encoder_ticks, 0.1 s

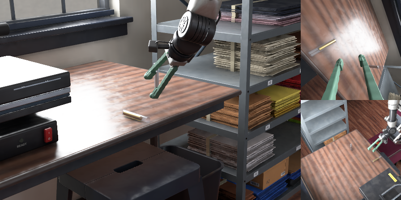R joints -17 54 15 110 53 -42 75, 639 211 808, 70 -8 -71, 65 -32 69, 50. Torso joints 181. Camera -288 1145 1184, 67 -67 -31, -71 -70 -3
1849,2661,2219,3302,2647,1573,2897,50,181

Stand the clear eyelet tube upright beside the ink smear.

1877,2695,2317,3289,2671,1504,3151,50,181
